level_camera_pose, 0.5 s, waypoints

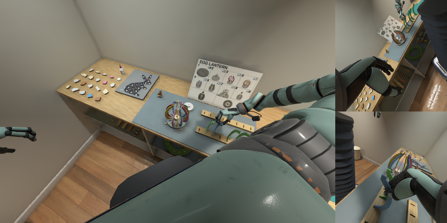R 296 552 302, -21 91 -37, -91 -4 42, 2, tips 13 32 105, 18 46 106, 3 47 105. L -497 375 127, 1 100 1, -71 2 -71, 46, tips 12 -10 104, 18 -69 106, 3 -69 106. Base. Head -25 55. Camera 710, 0 82 57, 100 0 0
R574638325479591463409496542002t500500500i500500500m500500500 L376594282501600501429502429046t500500500i500500500m500500500 B500500500 E500500

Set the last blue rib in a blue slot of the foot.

R571596326498591458400496496000t500504499i500498499m500499500
